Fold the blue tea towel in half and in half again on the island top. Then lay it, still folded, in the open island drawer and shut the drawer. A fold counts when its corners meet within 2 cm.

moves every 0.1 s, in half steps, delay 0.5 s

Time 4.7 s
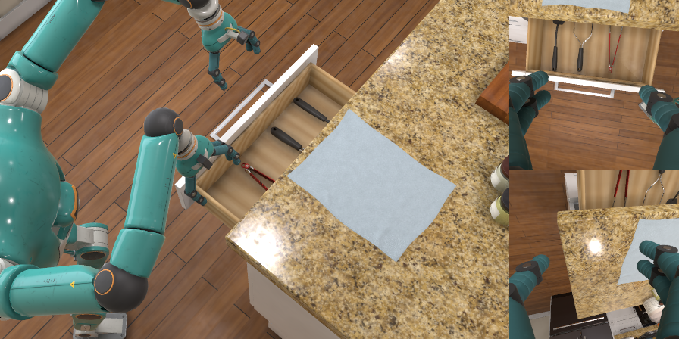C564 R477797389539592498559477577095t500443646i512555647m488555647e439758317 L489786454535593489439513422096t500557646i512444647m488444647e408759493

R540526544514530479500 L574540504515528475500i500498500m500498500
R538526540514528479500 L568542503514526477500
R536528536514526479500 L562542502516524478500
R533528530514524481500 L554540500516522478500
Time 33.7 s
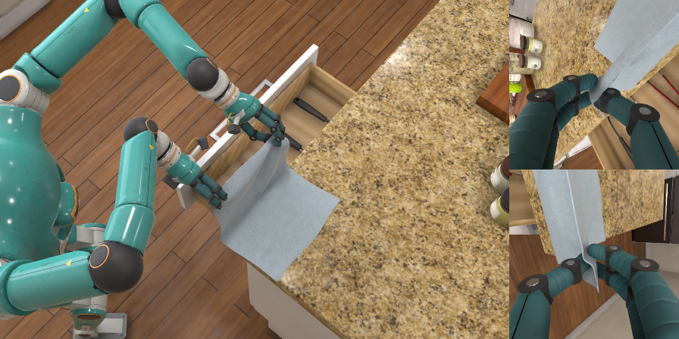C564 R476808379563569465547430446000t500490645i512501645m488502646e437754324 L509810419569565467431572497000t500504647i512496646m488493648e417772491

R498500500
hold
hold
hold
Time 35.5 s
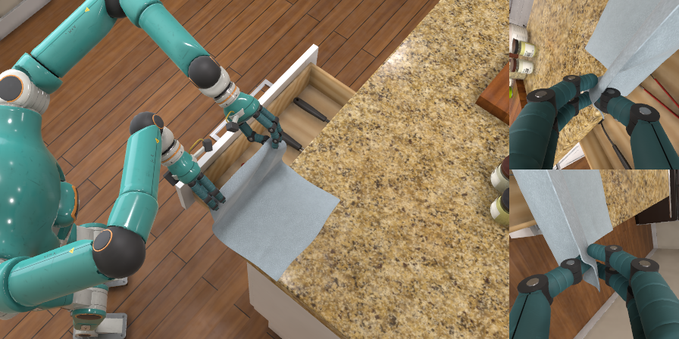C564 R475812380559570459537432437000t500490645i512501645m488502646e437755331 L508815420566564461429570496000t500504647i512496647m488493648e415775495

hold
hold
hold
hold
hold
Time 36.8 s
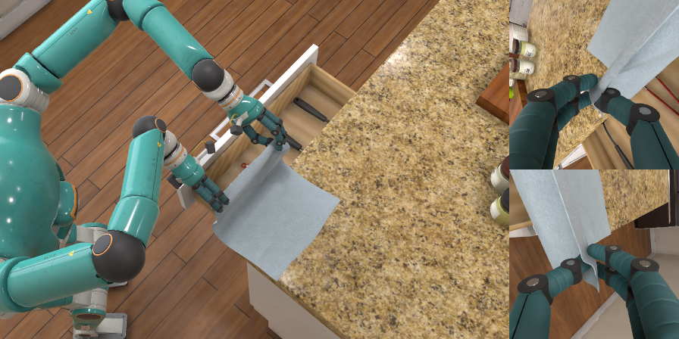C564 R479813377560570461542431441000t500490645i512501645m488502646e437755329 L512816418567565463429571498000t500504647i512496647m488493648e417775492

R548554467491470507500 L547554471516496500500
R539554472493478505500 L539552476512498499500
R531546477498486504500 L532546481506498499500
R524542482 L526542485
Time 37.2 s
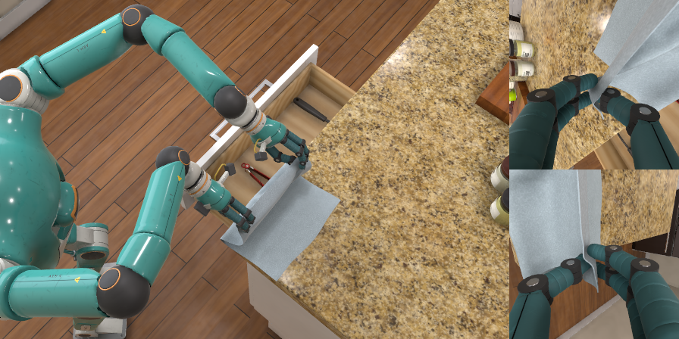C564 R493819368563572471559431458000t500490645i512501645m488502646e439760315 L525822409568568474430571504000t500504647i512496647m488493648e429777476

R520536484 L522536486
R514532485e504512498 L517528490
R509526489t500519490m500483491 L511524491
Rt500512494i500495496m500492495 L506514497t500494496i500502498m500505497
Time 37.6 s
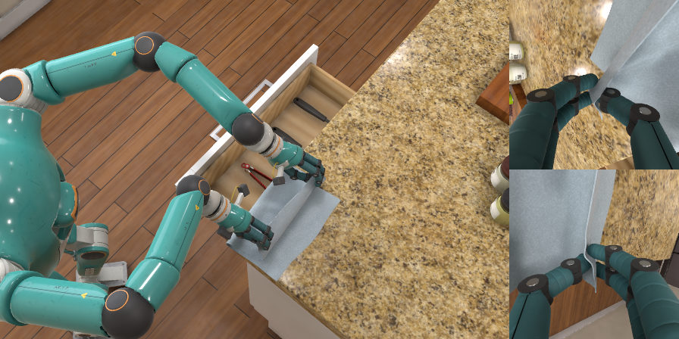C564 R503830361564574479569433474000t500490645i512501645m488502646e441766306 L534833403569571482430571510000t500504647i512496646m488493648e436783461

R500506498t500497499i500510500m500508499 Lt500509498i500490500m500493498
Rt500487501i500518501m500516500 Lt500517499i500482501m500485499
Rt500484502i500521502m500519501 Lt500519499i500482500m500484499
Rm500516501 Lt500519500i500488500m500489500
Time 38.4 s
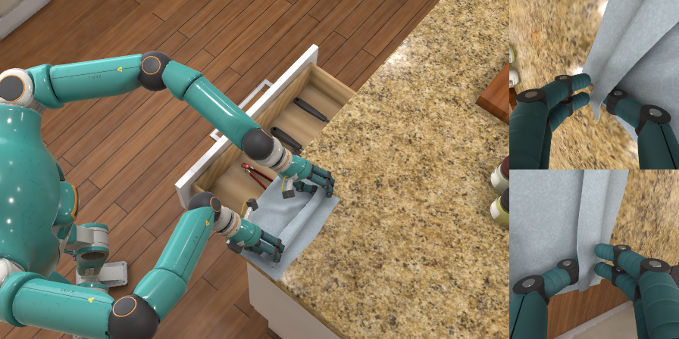C564 R507839357564574480570433475010t500485644i512512646m488511646e442771304 L539841400569570483430571510010t500512644i512485647m488485647e438790453

Rt500489503 L500510498t500515504
R502500498t500489503 L500508496t500516504
R502500496t500489503 L502506496t500515504
R502498496 L502504496t500515504
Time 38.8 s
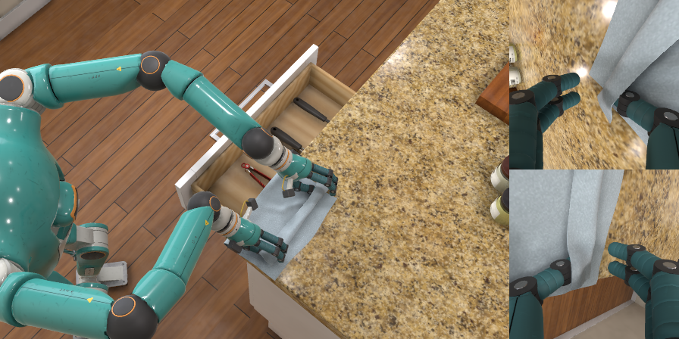C564 R507839357564574481570433475025t500481644i512523646m488523647e442771304 L539840400569570483431571510026t500520642i512477647m488477646e438790452

R505494494t500486502i500504500m500504500 L505502494t500520503i500495500m500494500
R507486495t500483501i500507500m500508500 L507492493t500522502i500493500m500492500
R507474493t500485500i500507500m500507500 L509480491t500521501
R511448489t500489499 L513454489t500517501
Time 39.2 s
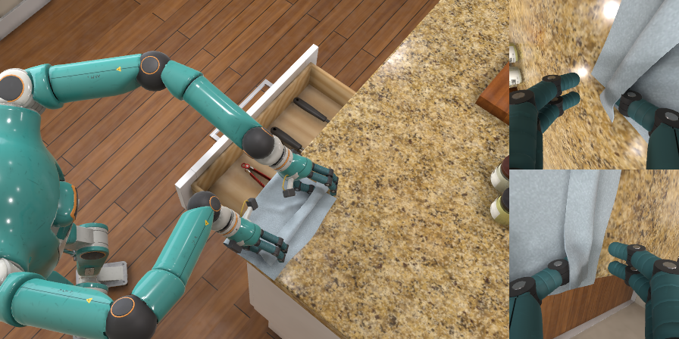C564 R507838357564574481570433475029t500477645i512523647m488523647e442771304 L539840400569570483430571510029t500523644i512477647m488477646e438790452

R516428486t500501499 L515432488t500510500m500499500
R509448489t500508500 L511446491t500494500
R502482496t500510500 Lt500486499
L502502500502500500500t500486499
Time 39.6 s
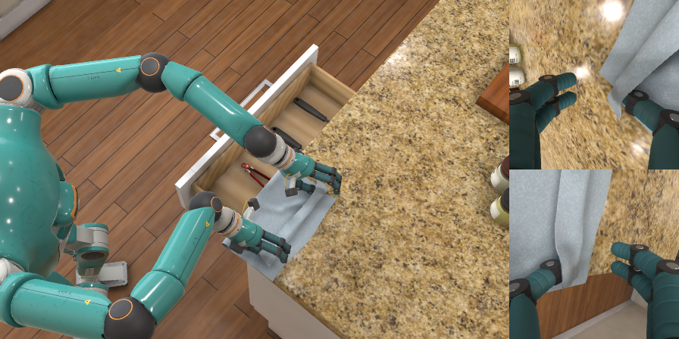C564 R508835356564574481570433475046t500464647i512527647m488528647e441770303 L541837399569570483430571510046t500535646i512472647m488472646e438789451

Lt500491499
hold
hold
L500500500
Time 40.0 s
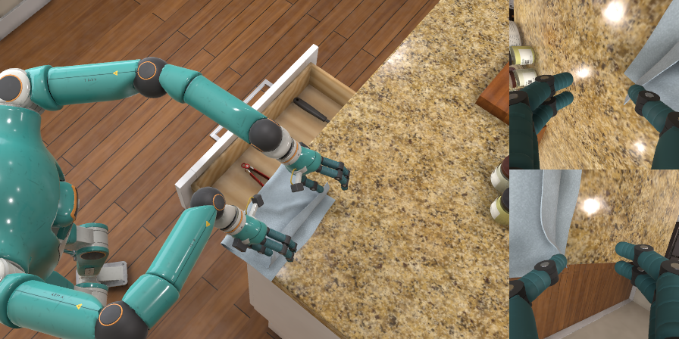C564 R510824353564575481570433475050t500463646i512531647m488530647e439766300 L543827397569571483430570510057t500544646i512470647m488469646e438786445

hold
hold
R487514531500502502500e507496529 L470512501498498500500
R474528558502506504500e517502554 L443528502496498502500
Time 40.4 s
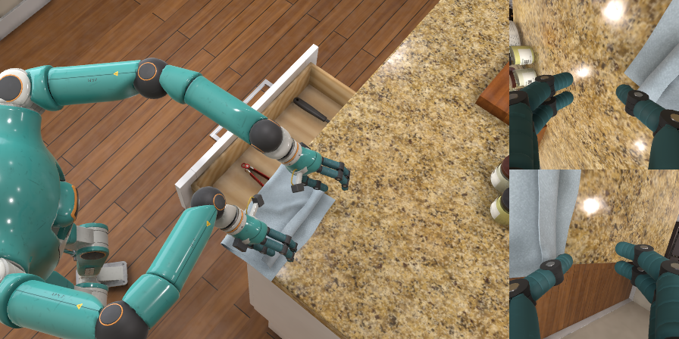C564 R510824354564574481570433475046t500468646i512531647m488530647e439766300 L543827397569571483430570510045t500532645i512470647m488469646e438786444

R472532559500506504500e517508550 L443534508496498502500e490482561
R480532542500504504500e513512533 L457532508496498502500
R486532521e510512523 L474530503
R491530511502500500500 L485530505
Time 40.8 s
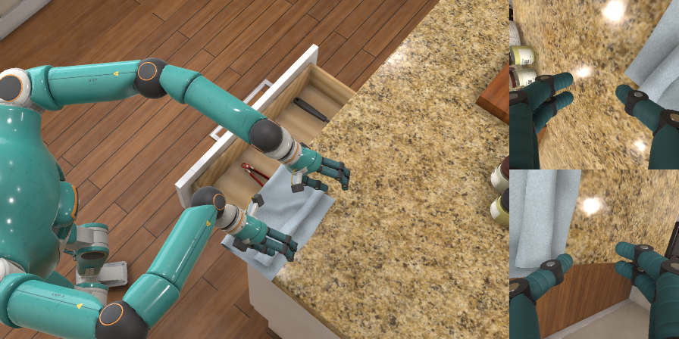C564 R510824354564575481570433474045t500468646i512531647m488530647e439766300 L543827397569571483430571510045t500532645i512470647m488469646e438785444

R493530507 L493534507
R496526504 L497526506
R496518502 L498518502
hold
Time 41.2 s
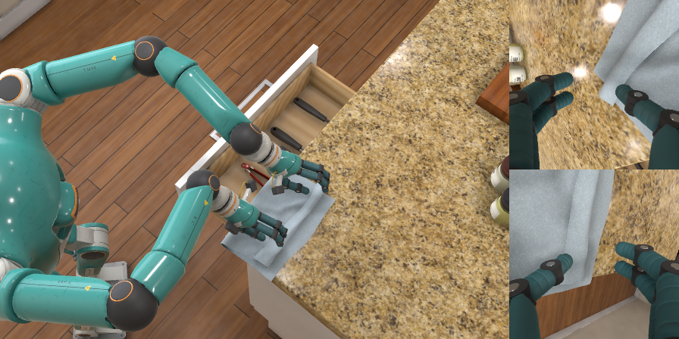C564 R505831365561576479571436472045t500468646i512531647m488530647e442767310 L532833398569570483430571507045t500532645i512470647m488469646e436782457

Lt500505501
Rt500496501 Lt500507502
R502504498t500495501 Lt500508502
R502500498t500494501 L502502500t500509502
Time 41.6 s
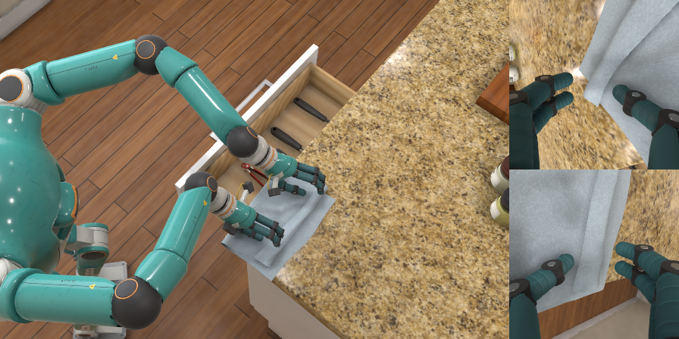C564 R503837367561576479571435472043t500471645i512531647m488530647e443770312 L530838399569570482430571507041t500528644i512470647m488469646e436784459

R504496496t500493501 L502498500t500510502
R504494496 L504496498t500510502
R504494496t500494501 L504496496t500509502
R507498493 L507498493
R513500489t500498500 L513500489t500506501
R520502484 L520502482
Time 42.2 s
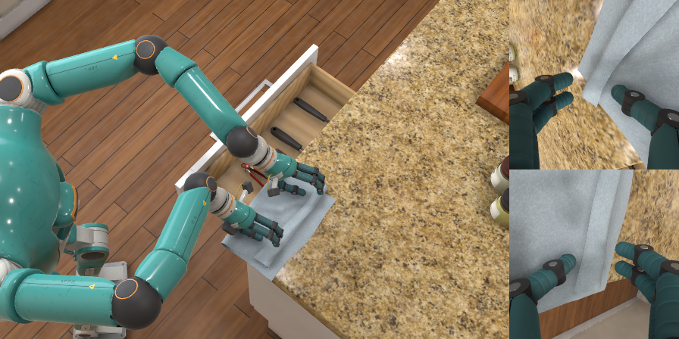C564 R503837367561576479571436472042t500471645i512531647m488530647e443770312 L530838399569570482430571507041t500528645i512470647m488469646e436784460

R526502479t500500499 L526504479
R531500475t500501500 L531504475t500502500
R531500475 L533504473
R531500477 L531504475500500498500t500501500
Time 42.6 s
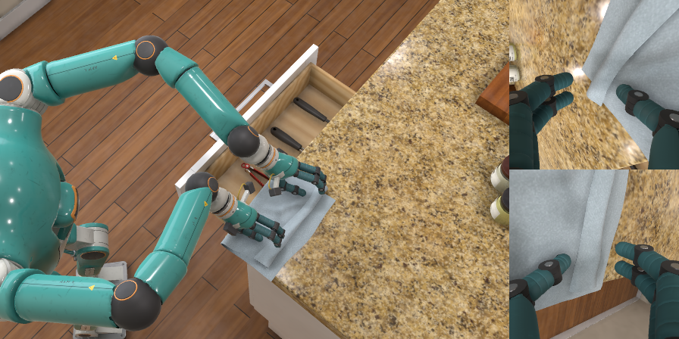C564 R504835366561577479571436472048t500466646i512531647m488530647e443770311 L531837399569570483429571507046t500533646i512470647m488469646e436784458

R528500479t500502500e499500494 L529504477500500496500t500501500
R526500479 L526502479499500494500t500501500
R526500479 L524502478497500490500t500501500
R524502478 L522502478497500486500t500499500
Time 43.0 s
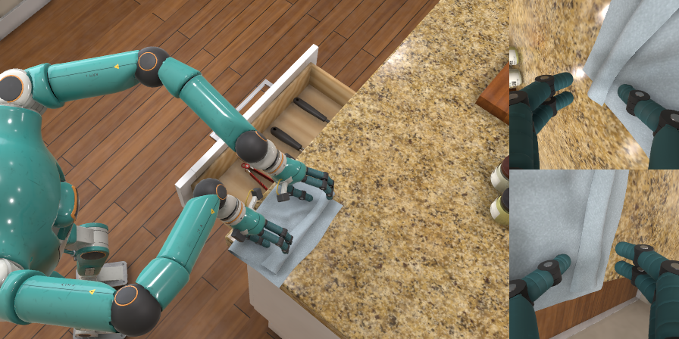C564 R509836361561577479571436472047t500466645i512531647m488530647e443771309 L536837395568571483429570507048t500535646i512470647m488469646e438786451

R526498481 L520500478496500483500
R524494480 L520494480496500483500
R522488482 L518486482496500483500
R515472488 L511472489497500488500t500499500
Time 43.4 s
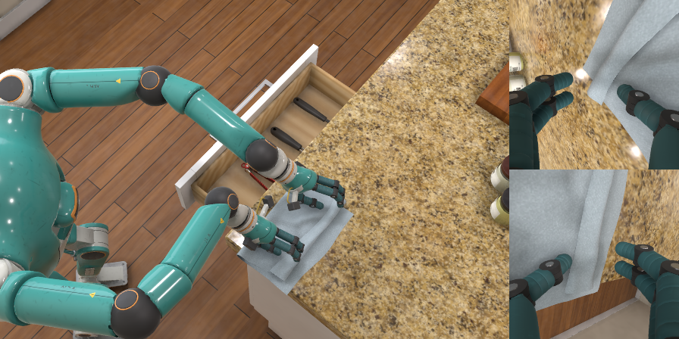C564 R516835357561577479571436472046t500467646i512531647m488530647e443772307 L542837390570569482431572507047t500534646i512470647m488469646e439790441

R504458496 L504460496499500494500
R489442511e491468507 L493444509501498506500
R478440518 L484442516504500517500
R482462514 L487460513503500512500
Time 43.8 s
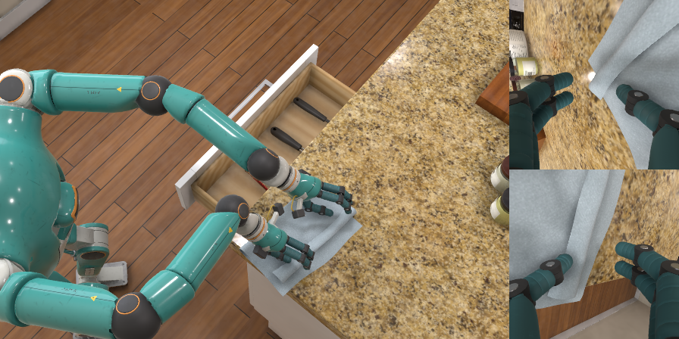C564 R521835352561577479571436472045t500468646i512531647m488530647e443773305 L547836385577561481439579505046t500533646i512470647m488469646e439793437

R494488503 L494490503501500506500
R502502500
L502500500
hold
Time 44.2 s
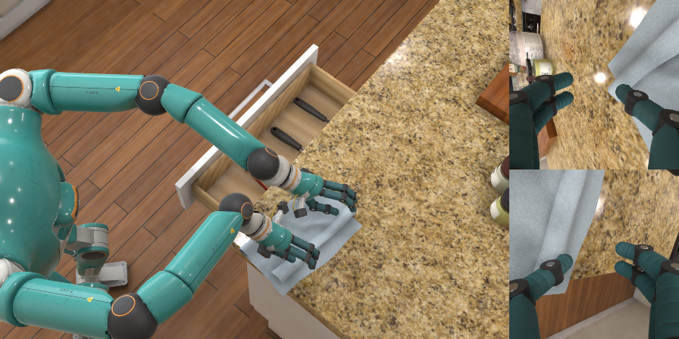C564 R522826351561577479571436472045t500468646i512531647m488530647e441769305 L548828385579558481442581504045t500532646i512470647m488469646e439789436

R498500500502500498500t500504500i500496500m500496500 L498498502500502500500t500495500i500505500m500504500
R501500494521500494500t500505500i500495500m500495500 L485500507501508506500t500494500m500505500
R501500490541500490500t500505500i500495500m500495500 L472504513503514512500t500494500i500505500m500505500
R503498488549500491500t500505500i500495500m500495500 L465504512503514514500t500495500i500504500m500505500
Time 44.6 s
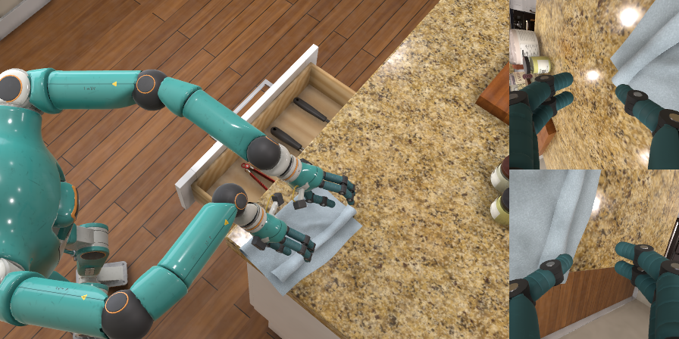C564 R520821353561576479571436472045t500468646i512531647m488530647e440767305 L546823386575563481437577505045t500532646i512470647m488469646e438786436

R505500490551498495500t500505500i500495500m500495500e473518427 L461506508503514514500t500494498i500504499m500504499
R505500494550498501500t500505500i500495500m500495500 L459508504503512510500t500499500i500502500m500502500
R506502499548498505500t500505500i500495500m500495500 L458512500503508508500
R510508505545498511500t500505500i500495500m500495500 L453516491
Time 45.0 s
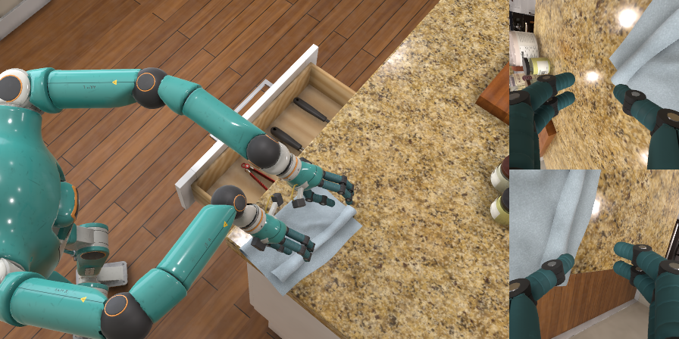C564 R520821353563576484570436468040t500471646i512528647m488528647e440767302 L545823387574564480435576507039t500529646i512473647m488472646e438785439

R514514516545496517500t500505500i500495500m500495500 L450520481
R519526534544496521500t500505500i500495500m500495500 L445526466
R521536548542498522500t500505500i500495500m500495500 L442534458500500502500
R519542548532498521500t500505500i500495500m500495500 L450536459
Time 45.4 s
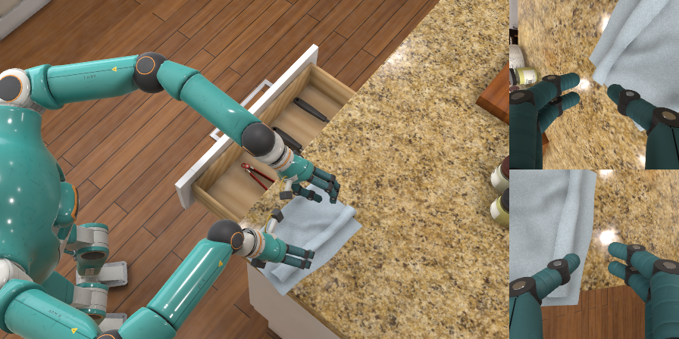C564 R521821352565575513568450446028t500477646i512522647m488522647e435771287 L536824389565571474430570516028t500523645i512477646m488477646e438783448

R516542540520498516500t500505500i500495500m500495500 L463534468
R508536523511498509500t500505500i500495500m500495500 L480528482
R501530508t500505500i500495500m500495500e504512504 L494524495
R500526500t500505500i500494500m500495500 L500520500
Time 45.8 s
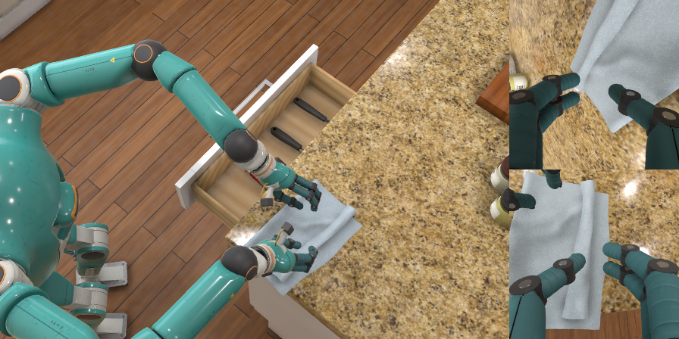C564 R524824356556573540573479435017t500483646i512517647m488516647e435779283 L525829384564573474429568517030t500524646i512477647m488477646e437780453

R498526500t500505500i500494500m500495500 L500518500
R498526500t500505498i500495498m500495498 L500516500
R500520500t500513493i500490495m500489495 L500514500
R500514500t500520489i500485492m500484492
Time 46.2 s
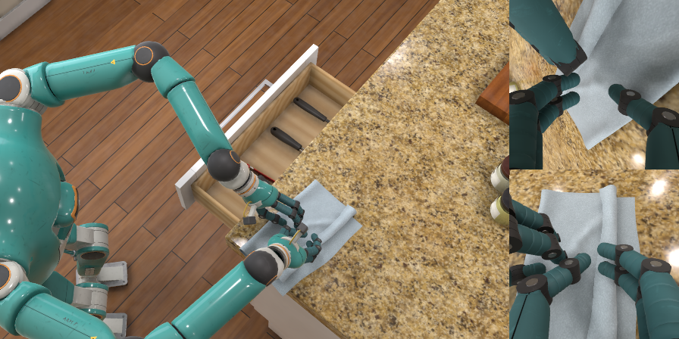C564 R527832365547571553575500434005t500489646i512511647m488511647e440788289 L517836377563573474429568517030t500524646i512477647m488477646e437781452

Rt500520488i500484492m500484492
Rt500518490 L502508500t500505501
Ri500486493m500486493 Lt500506501
Lt500507502
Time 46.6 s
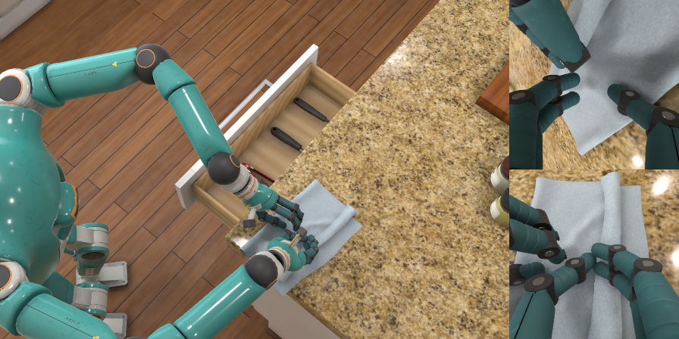C564 R527838365547571553575500434000t500494645i512505647m488505647e440790289 L517839377563573474429568517028t500522645i512477647m488477646e437783452

hold
Lt500508502
R500502500 Lt500509502
R502498498 L502508502t500509503
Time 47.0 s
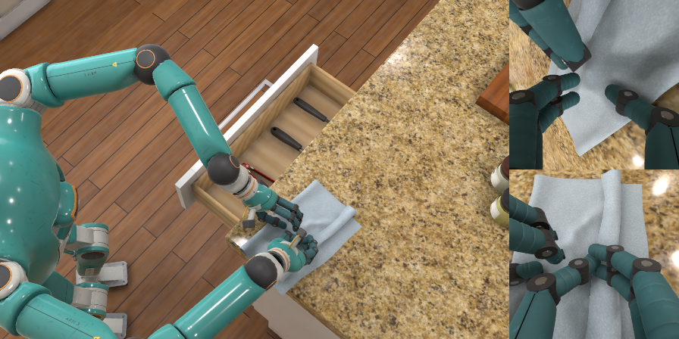C564 R527839365547570553575500434000t500499643i512502645m488502645e440791288 L517840377563573474429568517026t500520644i512477647m488477646e437783452

L500508504t500510503
R504498498 L497508506t500510503
R508498497 L493508507t500511503
R513498495 L489510511
R517500494 L482510516t500511502
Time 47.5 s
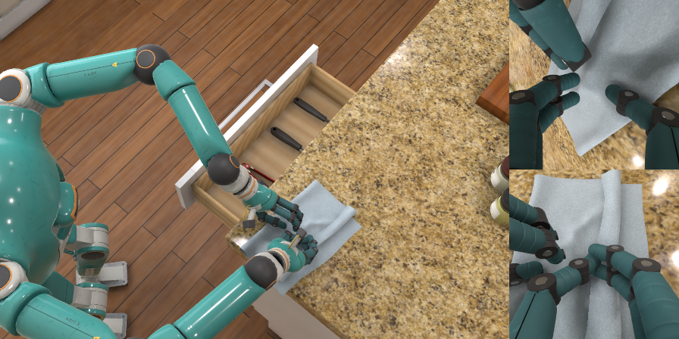C564 R527839365547571553575500434000t500499643i512502645m488502645e440791289 L517840377563573474429568517027t500521644i512477647m488477646e437783452

R517500494 L480510518t500512502
R513500495
L495510506
Lt500512503
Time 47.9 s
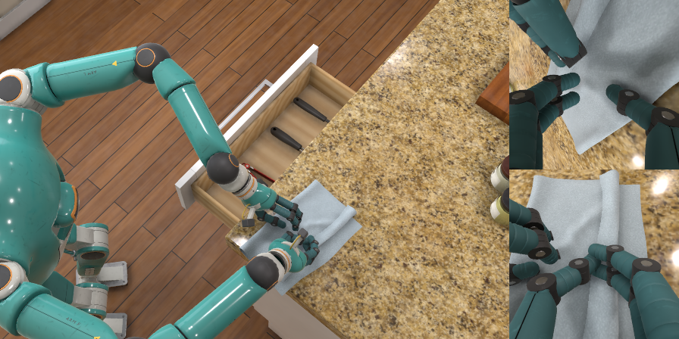C564 R528838364547571553575500434000t500499643i512502645m488502645e441791289 L516839378564572473429568517028t500522645i512477647m488477646e437783453

R500500500
Lt500513503
R500502500 L500510502
R502504500
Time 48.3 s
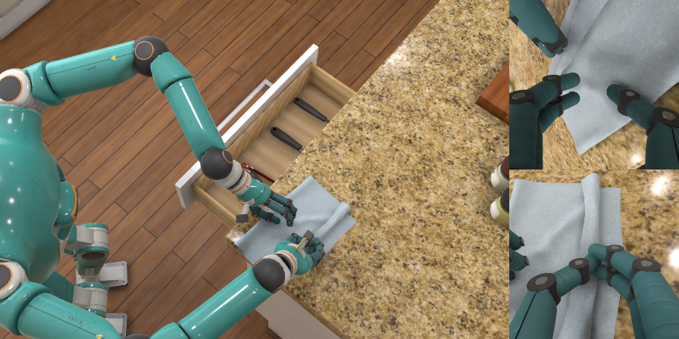C564 R531838363547571553575500434000t500499643i512502645m488502645e442792290 L513839380564572473429569517028t500523645i512477647m488477646e436782457

R502504500 L500508502
R500504500 L502506504t500513502
R500504496500502500500 L511506509
R501502492500504500500 L521508514
R499500492500506500500 L526510517
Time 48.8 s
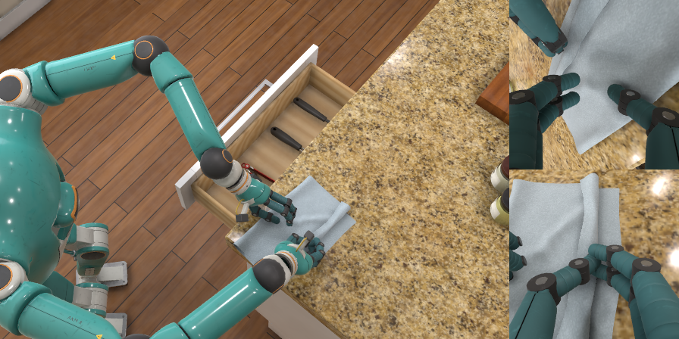C564 R531839363547571553575500434000t500499643i512502645m488502645e441792290 L513839380564572473429569517029t500523645i512477647m488477646e436782457

R499500492500506500500 L530512517t500509502
R499502492500504500500 L531512515t500508502
R499502494500504500500 L531512515t500507501
R498502496500506500500 L533512513t500506501
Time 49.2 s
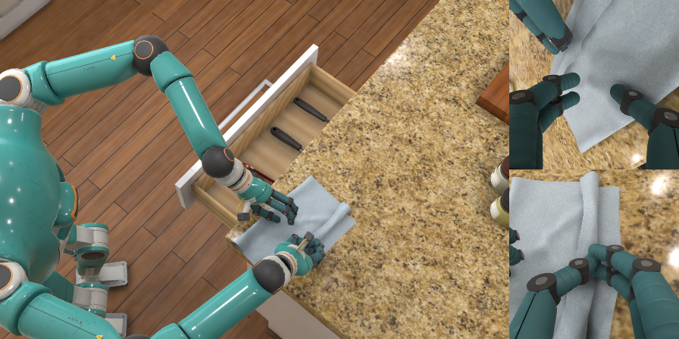C564 R531839362547571553575500434000t500499643i512502645m488502645e441792290 L515838381563572473429568517032t500527646i512477647m488477646e436782457

R498502498500506500500 L533510511t500505501
R496500498500504500500 L531510509
R496500498500504500500 L531510509t500505502
R496502500500506500500 L533508507t500504502
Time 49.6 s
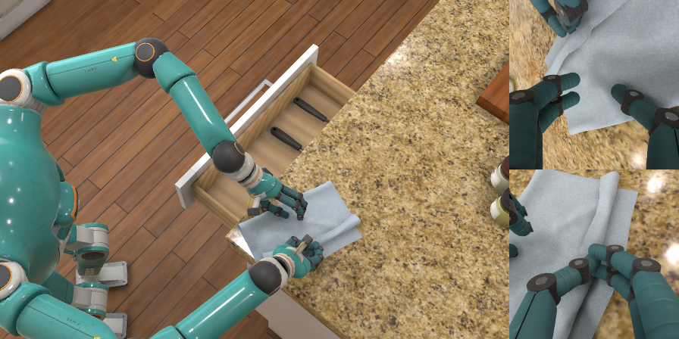C564 R530839361549571551572500431000t500499643i512502645m488502645e440791289 L520838384563573473429568517033t500527646i512477647m488477646e437783457

R496502502500506502500e496484500 L531508507
L520508504t500504501
Lt500504501
hold
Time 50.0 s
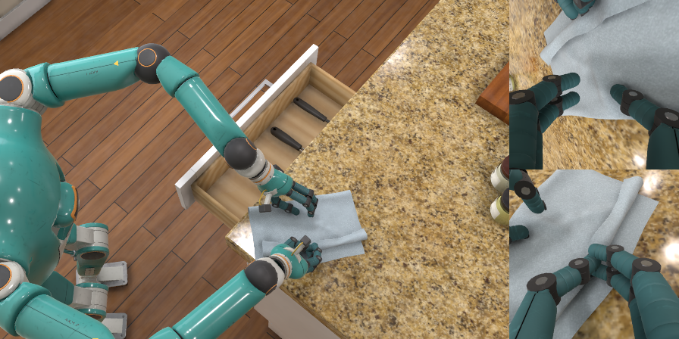C564 R529839360551570549569500428000t500499643i512502645m488502645e440790287 L526839386563573473428568517032t500526646i512477647m488477646e437786454

Lt500503501
hold
hold
hold
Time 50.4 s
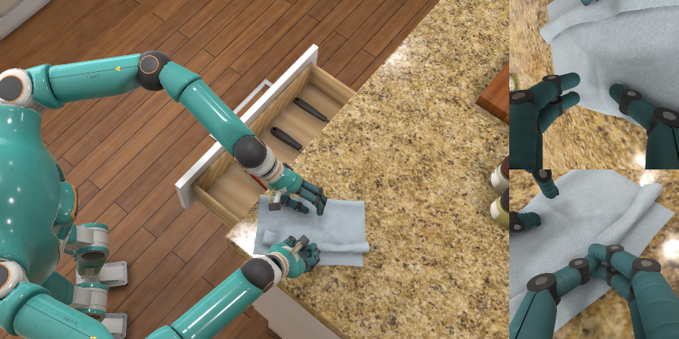C564 R529839360552571547567500426000t500499643i512502645m488502645e439788287 L531839387563573473428568517031t500525646i512477647m488477646e438788451

R502502500 Lt500503500
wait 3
R488502501500504500500 L516504500
R474502503500508500500 L530504499
R467502507500510500500 L533504493
R469502509500510500500 L533504491500500498500
R472502513500508500500 L531504489498500496500
R474502515500510500500 L530504485497500492500t500502501
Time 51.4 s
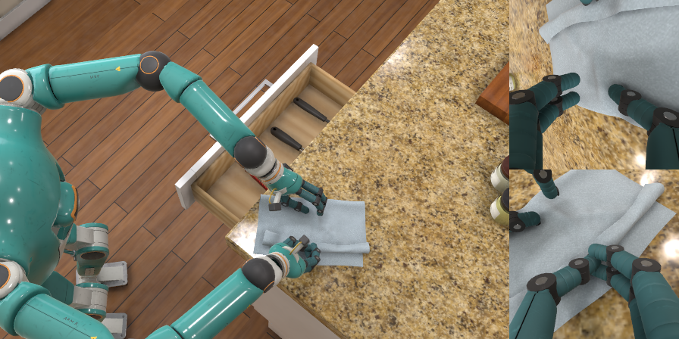C564 R529839360552571547567500426000t500499643i512502645m488502645e439788287 L531839387563573473428568517030t500524645i512477647m488477646e438788451

R476500520500510500500 L524502480495500487500
R478498522500508500500 L520500480493500485500
R488488515 L511490487495500489500
R497474506 L503478494
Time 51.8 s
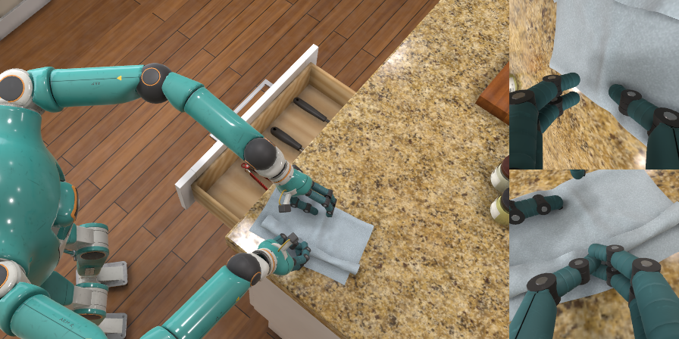C564 R522839362556571544562500422000t500499643i512502645m488502645e437784285 L537839386563573473428568517030t500525645i512477647m488477646e439791443

R506462497500498500500e496478500 L492468501500498500500t500500501
R513456487500494500500 L477466504502494504500t500498500
R529452475500486502500 L457462512503488508500t500498499
R538450468500480502500t500511493i500490495m500490495 L442464512505484511500e490436535
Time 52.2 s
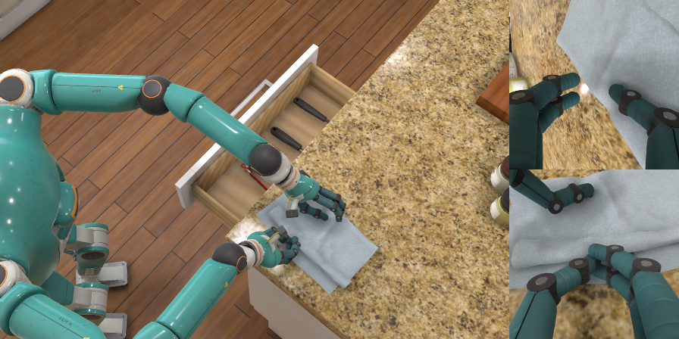C564 R517839365558571540557500418000t500499643i512502645m488502645e437782285 L543839382568567471434574515031t500525646i512477647m488477646e439794438

R526470479500486500500t500505497i500496498m500496498 L459480510503488508500
R509490493t500498500i500501500m500501500 L483494504
Rm500501500
Rt500499500i500501500m500501500
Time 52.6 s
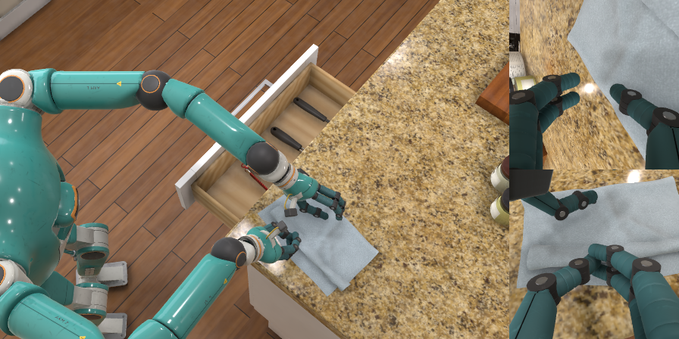C564 R518832365558571541558500418000t500499643i512502645m488502645e436778285 L541833382569567472434574513031t500526646i512477647m488477646e439790440

hold
hold
Ri500499500
R500500498
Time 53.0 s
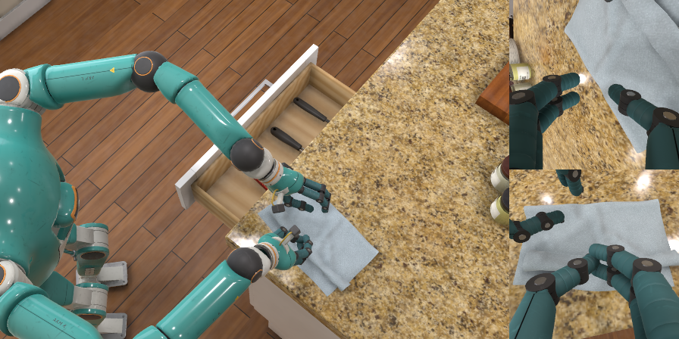C564 R523825361553571546565500424000t500497644i512503646m488503645e436779284 L533828384568570479430570509030t500524645i512477647m488477646e438781446

hold
hold
hold
R541510496500498500500m500499500 L487510509500502502500
R579520490500496500500t500501500 L474518517502502504500
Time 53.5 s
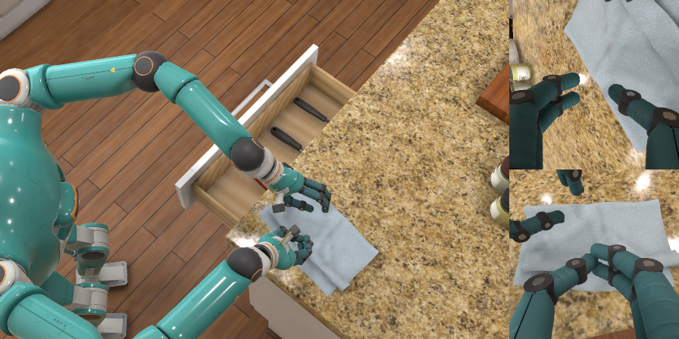C564 R523825361554571546565500424000t500496644i512504646m488504645e436779284 L533828384568571479429570509030t500524645i512477647m488477646e438781446

R588526489500496500500 L474522521502504504500
R580522488500496500500 L476520518
R561522490 L478518514502502502500
R545524493 L483518510502502502500
R527524495500500498500 L491520507500502502500
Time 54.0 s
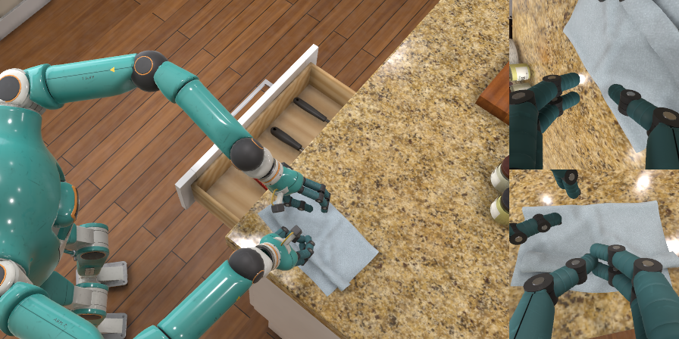C564 R526825360554571546566500425000t500496644i512504646m488504645e437780286 L532828385567571479429570509030t500524645i512477647m488477646e437781447

R510524499 L498520502
R504522500 L500518500
R500522500 L500516498
R500522500 L500516500
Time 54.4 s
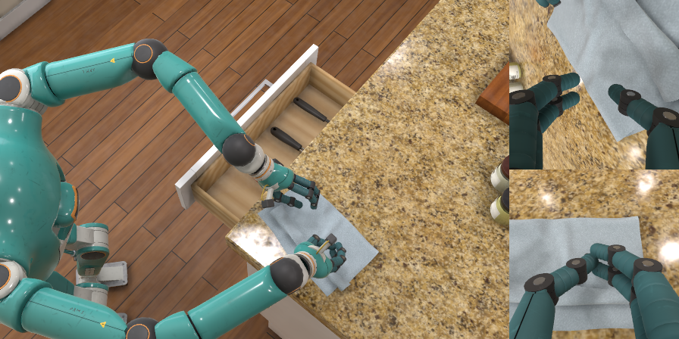C564 R543830358551571548568500427000t500496644i512504646m488504646e445790299 L526833389565572478428569512030t500524645i512477647m488477646e436780454

R498520498 L502514502
R486514497500504500500e494488479 L515510514500498500500
R473506493500508500500t500504498i500496499m500497499e488476461 L528506525
R465506492500510500500t500512494i500490496m500490496 L533504528500498500500
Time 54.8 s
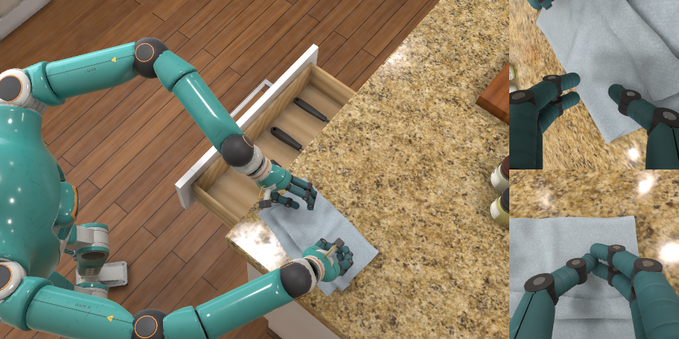C564 R547836357552571548568500427000t500496644i512504646m488504646e446794303 L525837390565573478428568512030t500524645i512477647m488477646e437782456

R460506496500510502500t500519489i500484492m500484492 L534502526500496500500t500503501
R456506501500508502500 L530502523
R453504507500508502500m500486493 L528502521500498500500t500504502
R453504511500508502500 L524502517500498500500
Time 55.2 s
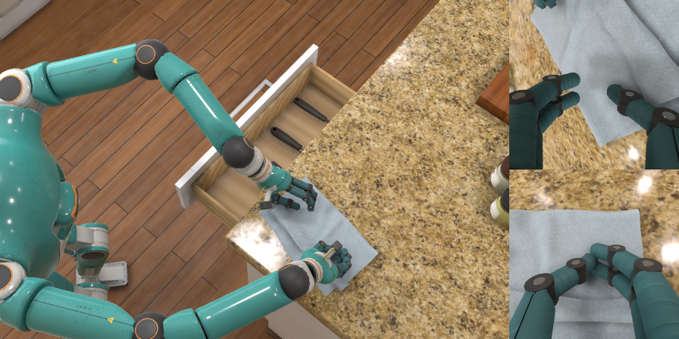C564 R546839357553570548567500426000t500496644i512504646m488504646e446795301 L526839391565573478428568512028t500522645i512477647m488477646e437784456

R452504515500508502500 L519504514t500504502
R452504515500508500500e487470487 L515504512500498500500t500505501
R454504517500506500500e489470491 L511504509500496500500
R456504520500506502500 L507504509
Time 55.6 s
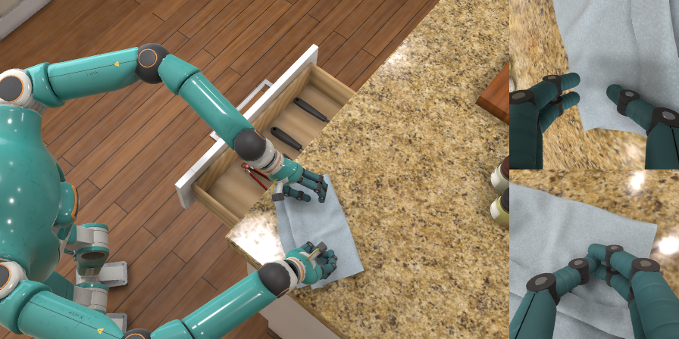C564 R537839356556570544562500422000t500499643i512502645m488502645e442789291 L533840396565573479427568510028t500522645i512477647m488477646e437786455

R456504520500506502500 L505506507502498500500
R458504520500506502500 L505504507t500506502
R460504520500506502500 L502504504500498500500
R460502522500506500500 L499504506
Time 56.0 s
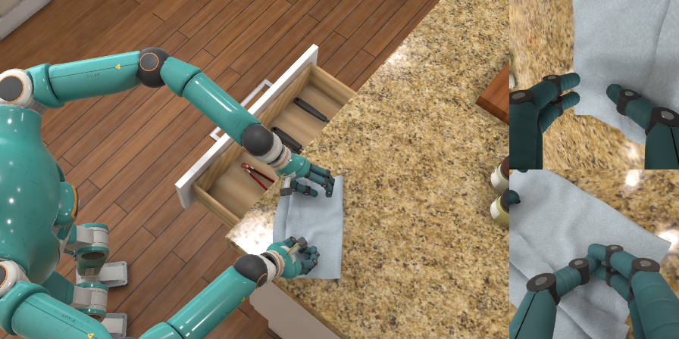C564 R527839359559570540557500418000t500499643i512502645m488502645e438783287 L537839399565573480427568509028t500522645i512477647m488477646e438788453

R459502524498506500500 L497506508
R461502524 L493506507502498500500t500506501
R463502524500504502500e501492506 L491506507
R466502521e501490508 L491506505
